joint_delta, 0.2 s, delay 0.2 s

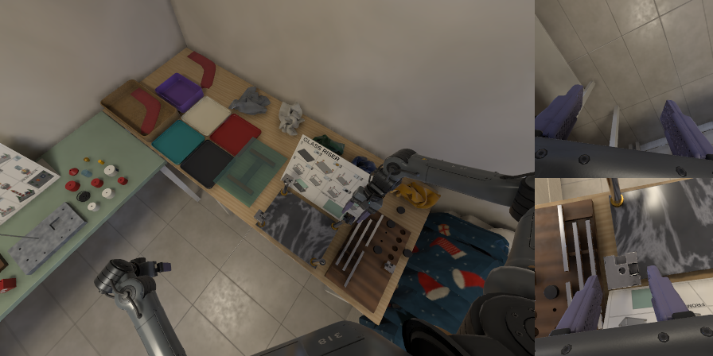R joints 50 70 -92 90 -60 13 158, 280 -395 222, -28 37 -89, 79 61 0, 56. L joints -14 -5 23 108 19 -93 -42, 304 395 204, 0 0 -100, 0 100 0, 94. Torso joints 679. Base. Head -17 68. Camera 215 -17 1027, 36 -11 -92, -30 -96 0

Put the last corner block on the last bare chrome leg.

R512617487622487418270503 B500500500
